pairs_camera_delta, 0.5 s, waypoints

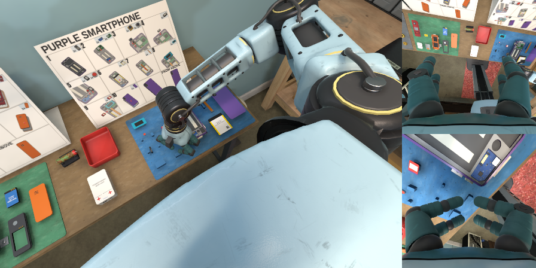R -74 43 636, -4 50 86, 91 37 -17, 14, tips 19 -16 109, 19 15 109, -19 15 109, -19 -15 109. L -428 -90 202, 0 44 90, 76 -58 28, 112, tips 19 66 131, 19 -66 131, -19 -66 131, -19 66 131. Base. Head -40 64. Camera 1460, 0 -44 -90

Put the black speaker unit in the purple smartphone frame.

R: position x=-103 y=+5 z=+9 rotation rx=-11.7 ry=+5.9 rz=+36.1 grip=+3 thumb thumb_x=+0 thumb_y=-1 thumb_z=+0 index index_x=+0 index_y=+2 index_z=+0 middle middle_x=+0 middle_y=+2 middle_z=+0 ring ring_x=+0 ring_y=-2 ring_z=+0 | L: position x=+0 y=+0 z=+0 rotation rx=-0.1 ry=+0.1 rz=+0.0 | base forward=+0 left=+0 turn_left=+0.0 | head pan=+0.1 tilt=-0.1
